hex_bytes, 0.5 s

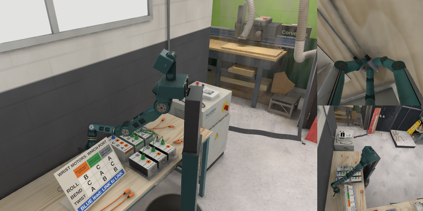R -515 1214 1413, -4 100 3, 8 -3 100, 17, tips 0 -17 151, 16 10 152, -13 7 150. Base. Camera 1252, -1 48 88, 100 2 0

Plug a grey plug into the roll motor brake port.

80B8076C9800800800FC78008008008008008007F880E805800800800
